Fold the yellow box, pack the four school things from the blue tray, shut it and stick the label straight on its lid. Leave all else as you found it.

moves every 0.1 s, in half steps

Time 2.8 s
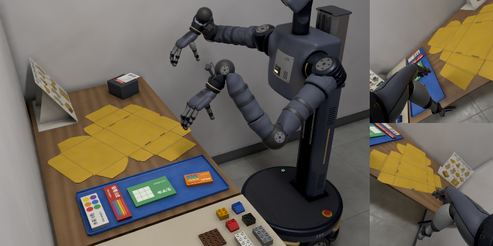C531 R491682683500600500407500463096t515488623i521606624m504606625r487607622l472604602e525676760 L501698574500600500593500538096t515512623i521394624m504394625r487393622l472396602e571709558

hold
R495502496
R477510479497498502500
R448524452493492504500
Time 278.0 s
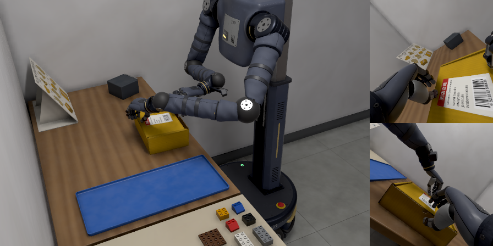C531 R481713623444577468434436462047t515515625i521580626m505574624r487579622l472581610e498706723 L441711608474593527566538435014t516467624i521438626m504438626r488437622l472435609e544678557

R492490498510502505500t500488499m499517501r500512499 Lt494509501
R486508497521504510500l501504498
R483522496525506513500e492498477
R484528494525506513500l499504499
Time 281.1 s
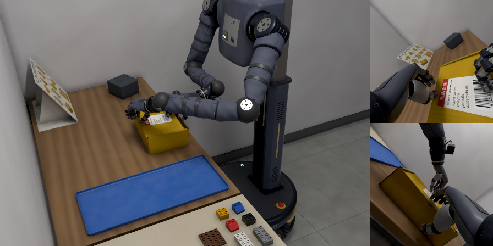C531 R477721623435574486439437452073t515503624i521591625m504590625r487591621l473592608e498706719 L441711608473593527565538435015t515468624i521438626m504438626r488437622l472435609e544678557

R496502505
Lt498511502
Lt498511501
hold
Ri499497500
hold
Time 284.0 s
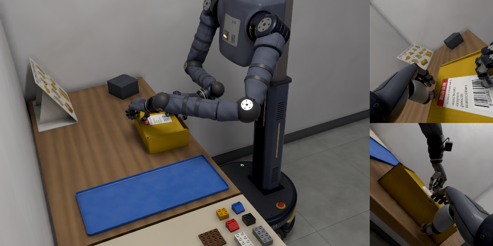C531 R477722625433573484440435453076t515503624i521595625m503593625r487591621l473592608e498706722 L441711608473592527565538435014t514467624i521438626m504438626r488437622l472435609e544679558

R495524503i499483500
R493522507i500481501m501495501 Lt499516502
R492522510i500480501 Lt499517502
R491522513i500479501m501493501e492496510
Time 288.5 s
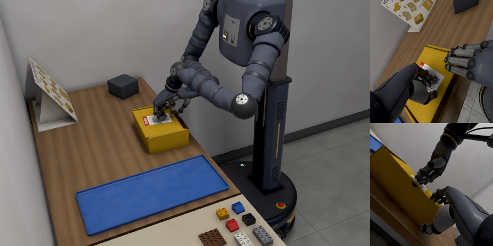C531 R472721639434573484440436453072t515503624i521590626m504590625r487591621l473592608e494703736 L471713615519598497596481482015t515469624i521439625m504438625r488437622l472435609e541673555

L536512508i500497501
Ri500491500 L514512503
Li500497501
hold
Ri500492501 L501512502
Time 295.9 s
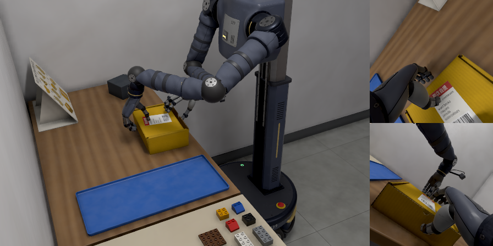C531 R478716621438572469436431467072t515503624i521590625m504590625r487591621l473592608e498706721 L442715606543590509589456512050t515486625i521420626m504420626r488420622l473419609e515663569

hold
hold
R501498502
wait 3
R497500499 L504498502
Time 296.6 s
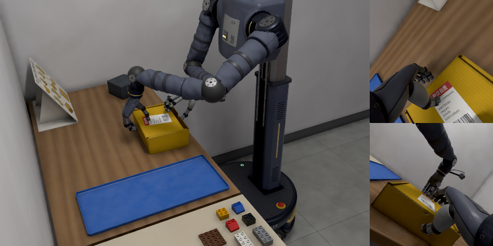C531 R478715621438572469436431467072t515503624i521590625m504590625r487591621l473592608e498706721 L442715606543590509589456512050t515486625i521420626m504420626r488420622l473419609e515663569

R494500499 L508496505
R492500498 L510498505
R491500496 L509498504
R489500498 L510498505
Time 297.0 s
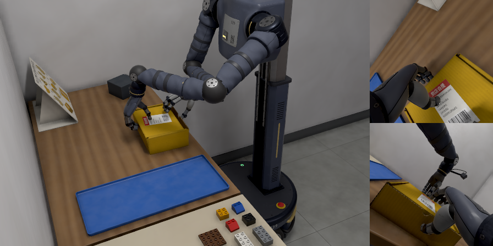C531 R476716621438572469436431467072t515503624i521590625m504590625r487591621l473592608e497706721 L443715607543590509589456512050t515486625i521420626m504420626r488420622l473419609e516663568

R491500496 L510498505
R491500496 L510498505i500502500
R492500498 L510498505500502500500
R493500500t500503500 Li500505500
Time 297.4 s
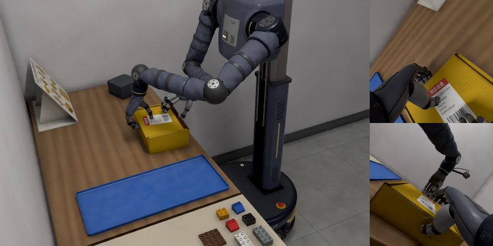C531 R475715620438572469436431467075t515500624i521590625m504590625r487591621l473592608e496706721 L445714608542590509589457512053t515486625i521416626m504419626r488420622l473419609e517664567

Rt500504501 L505500504i500507499
L504500502502500499500m500503499
Rt499505501 Li501508499
Rt499507501 Li501509500
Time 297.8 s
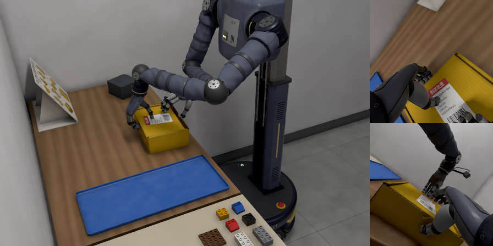C531 R475715620439573469436431467076t516499624i521590625m504590625r487591621l473592608e496706721 L445714608542590509589457512052t515486625i521417625m504420625r488420622l473419609e517664567

Rt499508501 Li501509500
Rt499508501 Li500510500m500503500
R494502499t499508500 L505502504
Rt499508500 L508502505i500510499
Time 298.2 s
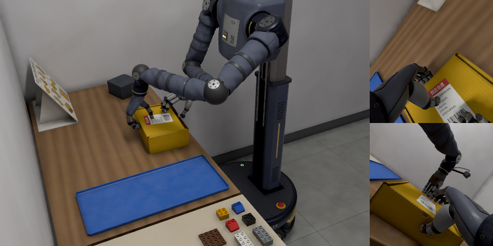C531 R474716620439573469436431467074t515501624i521590625m504590625r487591621l473592608e496706721 L445714608542590509589457512051t515486625i521419626m504421625r488420622l473419609e518664567

R493500500t499509500 L508502505
R493500500 L508500505i500510499
R494500499
Rt499509501 Lm501500500
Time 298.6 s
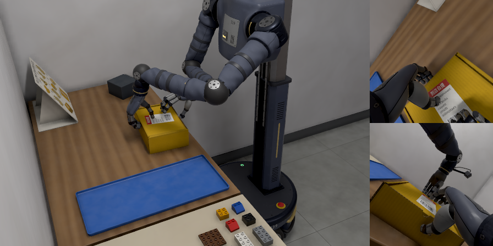C531 R474716620439573469435431467074t515502624i521590625m504590625r487591621l473592608e496706721 L446714608542590509590457512050t515486625i521420625m504422625r488420622l473419609e518664567

L507502503
Rt499510501
L504502502i500510499
R502500503 L497502499
R512498507t499511500 L489500498i500511499
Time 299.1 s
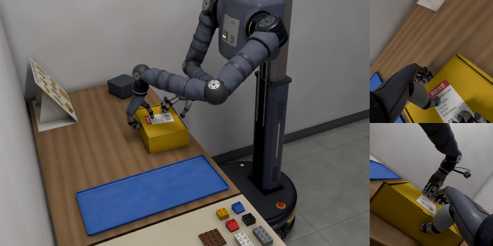C531 R475716620439573469436431467071t515504625i521590625m504590625r487591621l473592608e496706721 L445714608543590509589457512049t515486625i521422625m505421625r488420622l473419609e518664567

R517498508t499510500 L481498496m499500500
R521496510t499506500 L477492493m499499500
R527494528t500499500 L487462487500504504500i500499500
R531490552t501493500e504498543 L500426478501506509500i500493501
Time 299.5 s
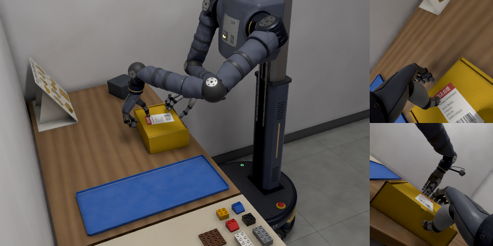C531 R480715625438572469436431467064t514511625i521590625m504590625r487591621l473592608e499706724 L442709606541591509590458510046t515486625i521429625m504421625r488420622l473419609e516662568

R516486577t501492500 L524426456503516519500i500492501
R490488596 L546450435503528531500i500494501
R476492603 L557468418505534537500i500497500e614500408
R469492600 L559472415506536539500e626492415
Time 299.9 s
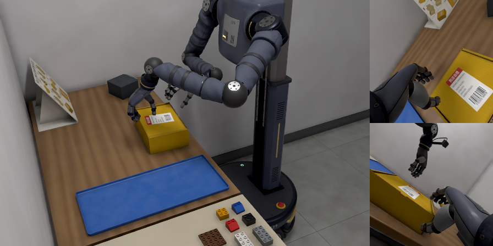C531 R477712646438572468436431467071t515504625i521590625m504590625r487591621l473592608e496702743 L451698591520598504598481489049t515486625i521421626m504421625r488420622l473419609e532660552

R450490584 L558476416506536539500
R427488564 L556480417506534539500
R407486543 L555482415505534537500
R397484528e451440538 L555482415505534537500
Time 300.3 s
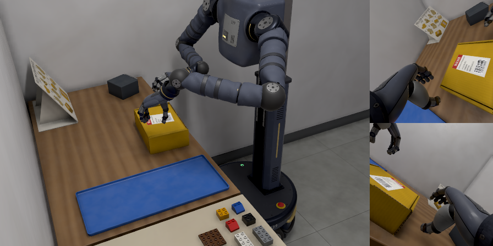C531 R460709658438572468436431467071t515504625i521590625m504590625r487591621l473592608e488689760 L462693573492599506593510464050t515486625i521421625m504421625r488420622l473419609e561657540

R427488516 L538486440503524527500
R471494507 L514494474
hold
hold
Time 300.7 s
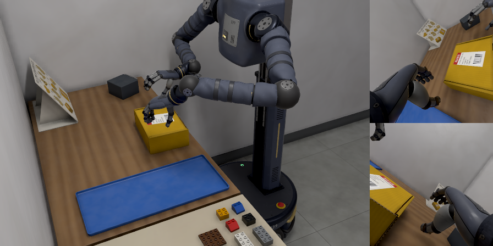C531 R453708659438572469436431467071t515504625i521590625m504591625r487591621l473592608e483684763 L465692568484598507589518457050t515486625i521421625m504421625r488420622l473419609e572654538

hold
hold
L502502499
R502502499
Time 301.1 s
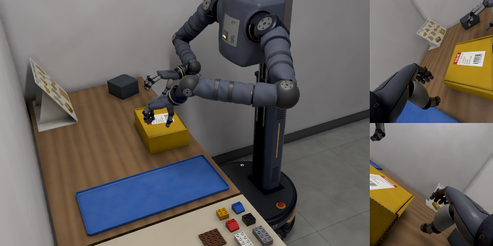C531 R454708659438572469436431467071t515504625i521590625m504591625r487591621l473592608e483684762 L466692568484598507589517457050t515486625i521421625m504421625r488420622l473419609e571654538

L501502502
hold
hold
hold
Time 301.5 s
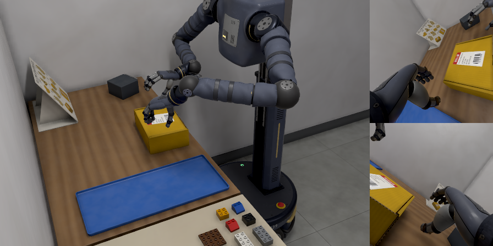C531 R454708659438572469436431467071t515504625i521590625m504591625r487591621l473592608e484684762 L466693568484598507589517457050t515486625i521421625m504421625r488420622l473419609e572654538

hold
hold
hold
hold
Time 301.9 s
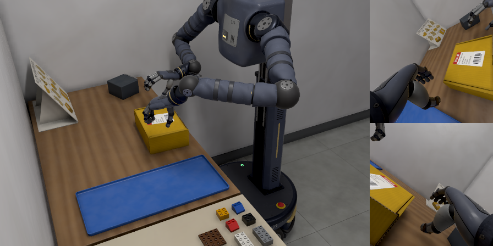C531 R454708659438572469436431467071t515504625i521590625m504591625r487591621l473592608e484684762 L466693568484598507589517457050t515486625i521421625m504421625r488420622l473419609e572654538

done
